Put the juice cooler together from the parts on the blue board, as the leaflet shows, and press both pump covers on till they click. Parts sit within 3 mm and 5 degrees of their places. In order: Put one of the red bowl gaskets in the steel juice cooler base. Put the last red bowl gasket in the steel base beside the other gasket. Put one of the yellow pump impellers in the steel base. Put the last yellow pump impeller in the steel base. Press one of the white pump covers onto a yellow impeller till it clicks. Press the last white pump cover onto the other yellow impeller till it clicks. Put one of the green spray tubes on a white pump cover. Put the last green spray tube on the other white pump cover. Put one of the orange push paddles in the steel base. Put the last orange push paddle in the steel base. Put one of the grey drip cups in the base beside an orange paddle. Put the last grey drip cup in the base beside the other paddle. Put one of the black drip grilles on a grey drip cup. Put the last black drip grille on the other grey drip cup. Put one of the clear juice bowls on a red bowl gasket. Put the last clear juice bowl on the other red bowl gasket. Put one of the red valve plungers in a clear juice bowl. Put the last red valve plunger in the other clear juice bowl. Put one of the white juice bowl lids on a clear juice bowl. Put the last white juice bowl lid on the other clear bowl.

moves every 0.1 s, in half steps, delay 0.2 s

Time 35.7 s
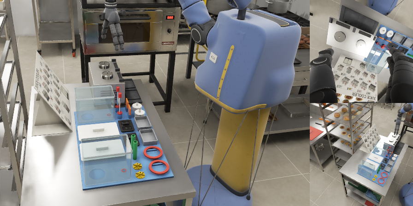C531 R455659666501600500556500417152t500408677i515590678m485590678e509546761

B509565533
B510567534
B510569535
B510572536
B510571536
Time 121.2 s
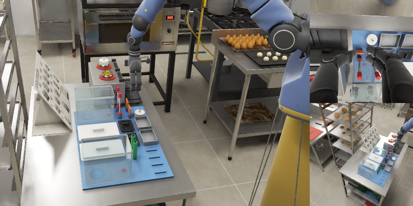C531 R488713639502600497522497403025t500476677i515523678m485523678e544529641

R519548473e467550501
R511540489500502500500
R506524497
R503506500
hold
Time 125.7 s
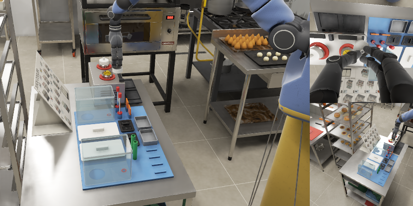C531 R456683663503600497525496403000t500490676i515514679m485505676e546526640

R459512535
R481522518
R497526506
R503516500
hold
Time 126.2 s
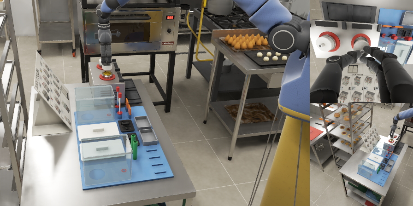C531 R445688671503600497525497403000t500490676i515514679m485505676e540536643

hold
hold
R503504503496498499500t500507497i500488495
R503512503492498494500
R503518503493500496500
R503518503e479536504
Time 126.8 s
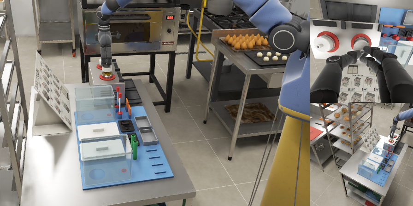C531 R445689671503600495526495404000t500489676i515514679m485505676e539539645

R504510501
hold
hold
hold
hold
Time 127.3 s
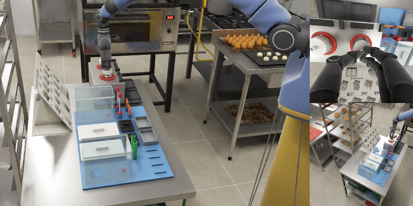C531 R445693672505600493526492404000t500489676i515514679m485505676e538541645

R503496500
hold
R504498499
R506500500
R504502501
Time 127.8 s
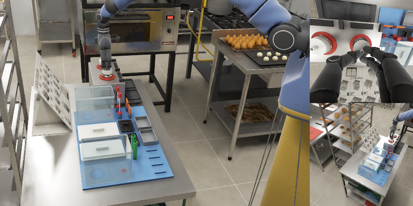C531 R445693671505600493526492404000t500489676i515514679m485505676e538541645

hold
R503502500
R503502500
R503502500
R504502501
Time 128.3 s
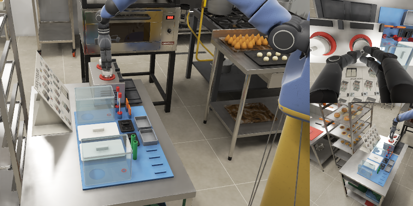C531 R445695671505600493526492404000t500489676i515514679m485505676e538541645

R504506501
hold
R504506499
R503498500
hold
hold
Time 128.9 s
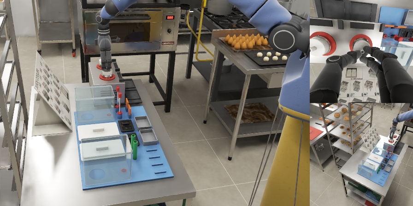C531 R445695672505600493526492404000t500490676i515514679m485505676e537542645

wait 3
R506498500t500503499i500494498
Rt500499500i500499500m500499500
Rt500499500i500502500m500502500
Rt500497500i500503500m500504500
Rt500496500i500504500m500505500
Rt500491500i500507499m500510501
Rt500488501i500505499m500511502
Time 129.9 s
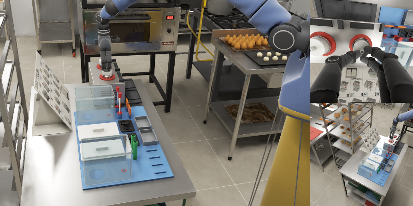C531 R445695671505600493526492404003t500487675i515517679m485508675e538542645

Rt500487502m500510502
Rt500489502
Rt500491502m500504501
R501488501t500497501
R503464500t500503500
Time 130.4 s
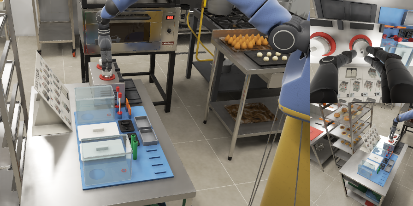C531 R446695672505600493526492404026t500472677i515522678m485520678e538542645

R509448486500498500500t500505499
R516440465500492500500
R526448441501488501500m500501500
R533464417501488501500
R537480404500488500500t500499500i500501500m500502500
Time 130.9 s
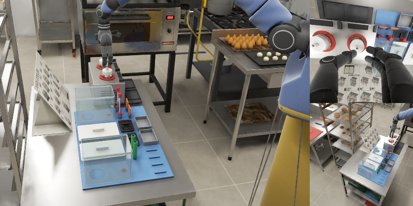C531 R448684664504600494531493405023t500476676i515522678m485521678e542531640

R540488401500488500500e500476458
R539496403500488500500i500502500m500502500e499480456
R540500401500488500500t500499500e499484462
R540502401500490500500t500499500i500502500e497488466
R540506401499490501500t500499500m500501500e495492466
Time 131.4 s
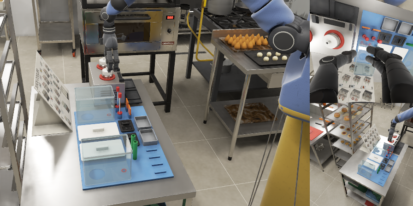C531 R457682637504600496541495409026t500475676i515524678m485524678e546520628

R540510401499488501500t500498500i500502500m500502500
R540514401500488500500i500501500
R539514403500488500500t500498500i500501500m500502500
R540518401500488500500i500501500
R542520403499488501500t500499500i500502500m500501500
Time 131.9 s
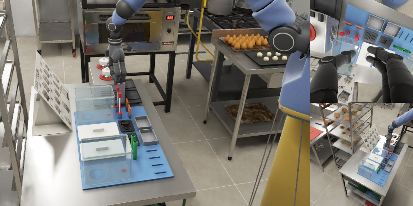C531 R467686610504600497551496414031t500473676i515526678m485526678e546516618

R540520404499488501500m500501500e482520493
R539520403500490500500i500501500e477526500
R540520404500490500500e473534510
R539520403500490500500e472532497
R540520401499490501500e472526472
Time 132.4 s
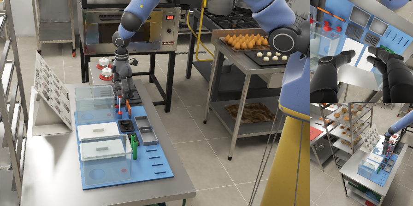C531 R477692583503600498560497420033t500472676i515527678m485527678e543519614

R540522401501490501500e472526460
R542524400500490500500e463542483
R539526406499490501500e462546484
R536530408499490501500e465540456
R535542418500490500500
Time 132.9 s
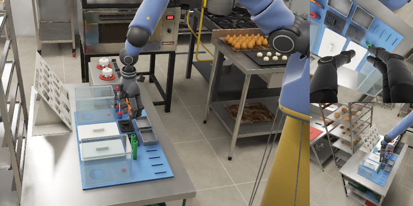C531 R486699556502600499567498426033t500472676i515527678m485527678e536525607

R530552431500492500500
R520552455499496501500
R510544482
R504526499
R503508506
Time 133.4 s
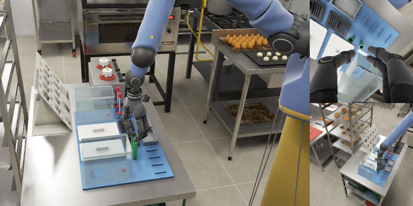C531 R492713541502600500571498430033t500472676i515527678m485527678e528535595

hold
hold
hold
R503514500t500501500i500499500m500499500e489520489
R501530501t500504499i500497499m500497499e482530487
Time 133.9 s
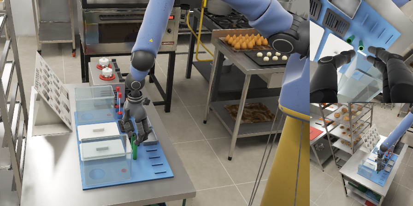C531 R492715541502600499571498430033t500472676i515527678m485527678e527536595

R501536501t500501500i500499500m500499500e479536490
R503528503t500503499i500497499m500497499e483530491
R506514503t500501500i500498500m500498500
R504500501i500499500m500499500
Rt500504499i500498499m500497499
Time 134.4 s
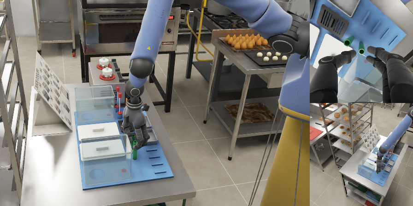C531 R491723541502600499571498430027t500475676i515524677m485524677e524542593

Rt500500501i500500501m500500501
Rt500502500i500498500m500498500
Rt500505501i500495501m500495501
Rt500504500i500490500m500495500
Rt500504500i500496500m500495500
Rt500504500i500495500m500495500
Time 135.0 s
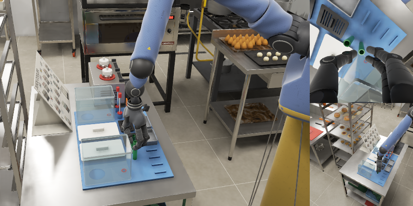C531 R492722541502600499571498430019t500479676i515521678m485521678e524542593

Rt500501500i500499500m500499500
Rt500502499i500496499m500499499
Rt500505497i500494497m500497498
Rt500506497
Rt500506498i500493498m500496499
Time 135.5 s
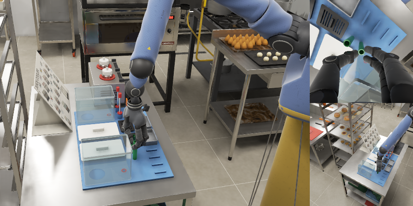C531 R492722541502600499571498430012t500482676i515517678m485516677e524542593

R503494500
R503476500
R504454501i500492497
R504432501
R503418503e530452516
R500402503500502500500e537444517
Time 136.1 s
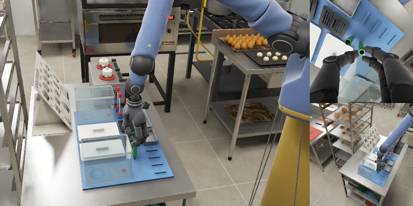C531 R492716541502600499571498430009t500483676i515517678m485512676e528536596

R497394506500504500500e542440523
R496390513500506500500e545442529
R493392518501508499500e538460550
R489398525501508499500e529478567
R484404535501508499500e524488572
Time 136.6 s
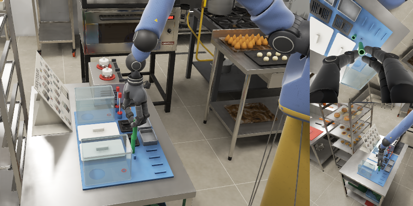C531 R491689543501600498568498427009t500483676i515516678m485512676e541519606

R480408548503510500500e522494577
R474416559503512500500e518502578
R471430571501510499500e516510576
R470442583501510499500e519504560
R467454592503510500500
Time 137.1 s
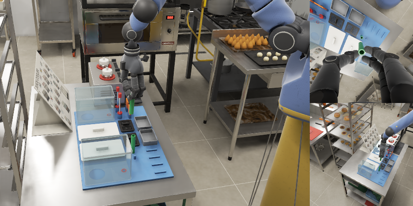C531 R485665556501600498561498421008t500483676i515516678m485512676e550516629

R468464596503508500500
R468474599503508500500
R468480602503508500500
R470484603503508500500
R471486602501506501500e510502521
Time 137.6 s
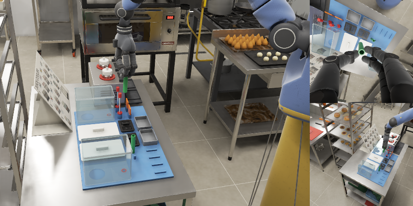C531 R476656581501600498555498416008t500483676i515516678m485512676e558515642

R471490604501506501500e507502518
R472492603501506501500e503508517
R472494603501506501500e497512517
R472496603501506499500e494516514
R472498603501506499500e490518513
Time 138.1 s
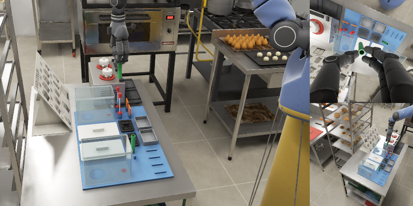C531 R467654609501600498550498413008t500483676i515516678m485512676e562514649

R471500602501508501500e489520514
R471498602503508503500
R472498603501506501500
R472498603501506501500
R471500602501506501500
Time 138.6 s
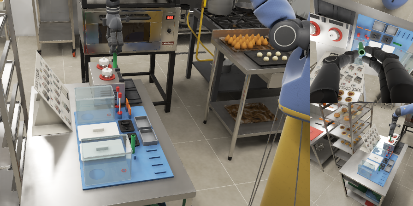C531 R459654637502600498544498410008t500483676i515516678m485512676e562518654

R471500602501506501500
R471500602501508501500
R471500602503508500500
R470500600503508500500
R468502599501508501500
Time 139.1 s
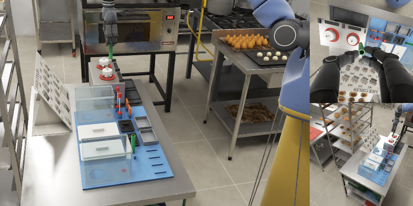C531 R450655665502600498538497408008t500483676i515516678m485512676e558524657

R467504603501510501500
R467510600501512501500
R467516595501512501500
R473532578503510503500
R481548555503506503500
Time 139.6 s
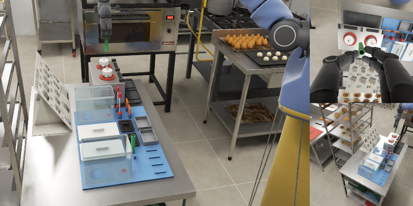C531 R441657693502600497529497404008t500483676i515516678m485512676e549538660

R493548530503504500500
R500538508
R504520499
R506504497
hold
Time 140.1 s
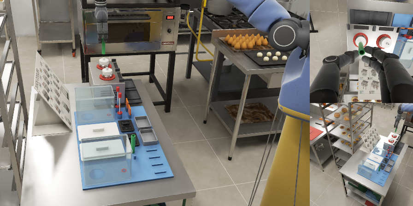C531 R437669704502600498525498403008t500483676i515516678m485512676e544548662

hold
hold
R501500501497500500500
R501502501494500497500
R503504500
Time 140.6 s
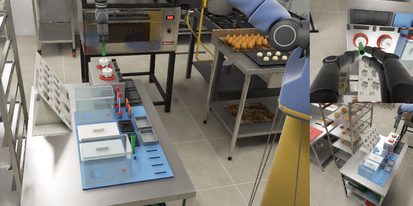C531 R437669703502600498525498403008t500483676i515516678m485512676e544548662

R503506500
R504504499
R504504499
R504502499
R503502500t500504499i500491497
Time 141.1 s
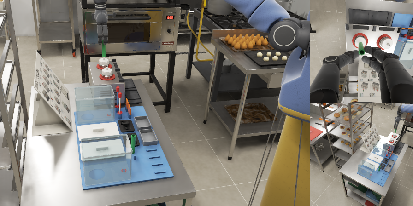C531 R437671704503600496525495403008t500483676i515516678m485512676e543551662

R503502500
R503502500
R504502499
R504504499
R504506499
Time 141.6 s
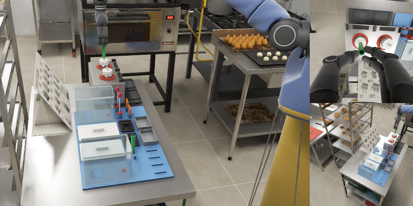C531 R437673704503600496525495403009t500483676i515516678m485512676e543551663

R503506500
R503506500
R503506500
R503508500
R503506500
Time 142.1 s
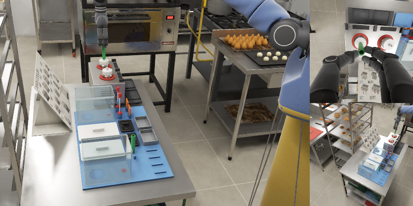C531 R437675704503600496525495403009t500483676i515516678m485512676e542553663

R504502499
hold
hold
hold
Rt500503499i500496498
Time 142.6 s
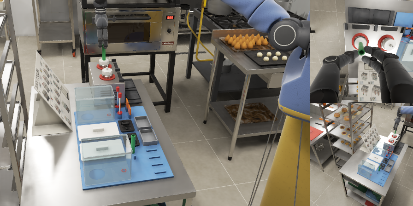C531 R437677704503600496525496403008t500483676i515516678m485512676e542554663

Rt500501500i500499500
Rt500498500i500501500m500502500
Rt500497500i500502500m500503500
Rt500496500i500504500m500505500
Rt500493500i500508500m500508501
Rm500509501
Rt500496500m500508501
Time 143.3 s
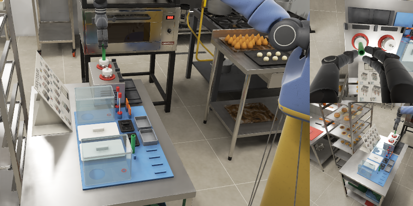C531 R437677704503600496525495403016t500479676i515519678m485515676e542554664

Rt500498500m500505501
hold
R503488500
R503468500
R507450493
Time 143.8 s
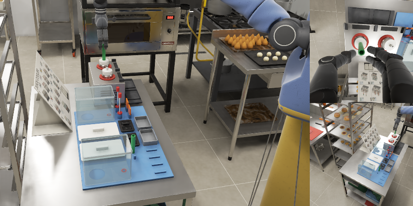C531 R437677704503600496525495403029t500473676i515525678m485524678e542553663

R514440477
R523446452
R533462425
R540482404499500501500
R543496398e520468497
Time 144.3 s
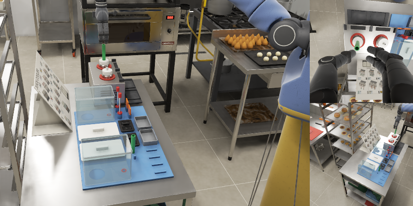C531 R439665696503600497525496403029t500473676i515525678m485525678e548541662

R542506400t500499500i500501500m500502500e513478496
R542510400500500500500e508488500
R542514400
R543516401
R542520400
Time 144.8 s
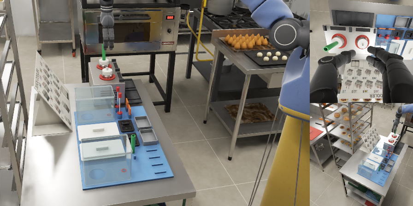C531 R450666669501600497525497403031t500473676i515526678m485526678e557531663

R540522401
R542524403t500499500i500501500
R543528401499500501500
R542528403
R540528404
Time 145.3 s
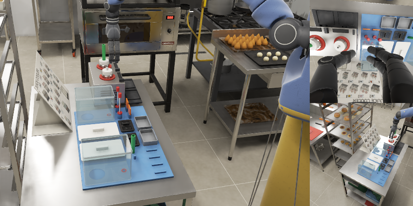C531 R460672642501600497525497403032t500472676i515526678m485526678e558531664

R540532404m500501500
R540532404e470526487
R542530403
R542530403499500501500
R540530404
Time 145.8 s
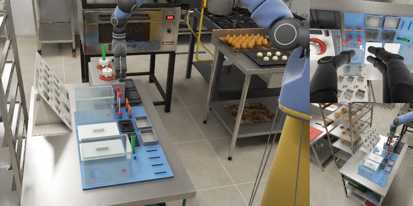C531 R470682615500600498525498403033t500472676i515527678m485527678e553535662

R540528404
R540528404
R542530403500500500500
R542530403e452550471
R542532403e451552467
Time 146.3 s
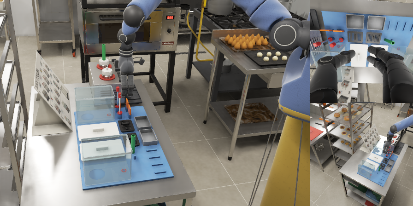C531 R479690588500600498525498403033t500472676i515527678m485527678e543545658

R540536407499500501500
R540542407
R536546420
R529552435
R522554453e465568476
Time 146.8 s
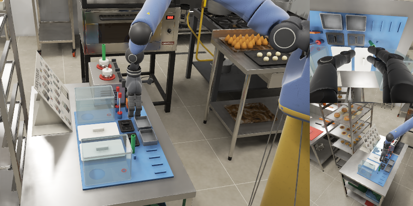C531 R489701562499600498525498403033t500472676i515527678m485527678e530561649

R513548476499500501500
R506534494
R504516501
hold
hold
